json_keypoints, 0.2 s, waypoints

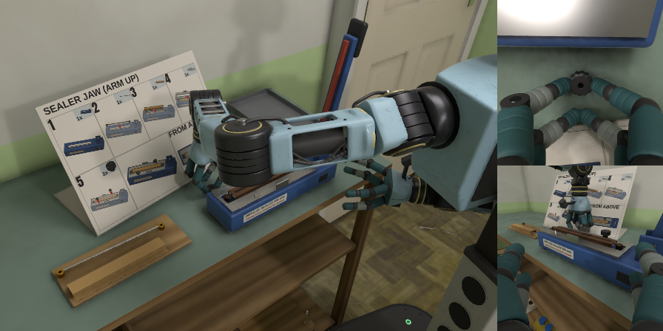R 206 196 92, 56 83 -2, 83 -56 1, 112, tips 19 -66 131, 19 66 131, -19 66 131, -19 -66 131. L 393 478 26, 0 0 -100, -26 97 0, 18, tips 19 18 130, 19 -16 131, -19 -5 127, -19 6 127. Base. Camera -430 750 757, 71 -33 -62, -39 -92 4
{"right": {"points": [138.9, 96.1, 94.3, 151.0, 232.4, 92.1, 260.4, 159.1, 92.8], "thumb": [18.6, -65.9, 131.1], "index": [18.6, 65.7, 131.2], "middle": [-18.6, 65.7, 131.2], "ring": [-18.6, -65.8, 131.2]}, "left": {"points": [393.2, 477.9, 145.6, 388.0, 496.2, 25.6, 397.8, 459.8, 25.5], "thumb": [18.5, 17.6, 130.0], "index": [18.6, -16.3, 130.6], "middle": [-18.6, -5.4, 126.9], "ring": [-18.6, 5.9, 126.8]}, "base": [0.0, 0.0, 0.000]}

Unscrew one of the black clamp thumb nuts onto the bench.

{"right": {"points": [138.7, 96.1, 94.3, 150.8, 232.4, 92.0, 260.2, 159.1, 93.0], "thumb": [18.6, -65.8, 131.2], "ring": [-18.6, -65.7, 131.2]}, "left": {"points": [392.8, 477.7, 143.7, 389.6, 488.8, 23.7, 395.5, 466.9, 23.7], "thumb": [18.5, 3.4, 124.8], "index": [15.6, 7.7, 118.6], "middle": [-18.6, 5.6, 121.3], "ring": [-18.6, -5.8, 120.6]}, "base": [-0.1, 0.0, 0.000]}
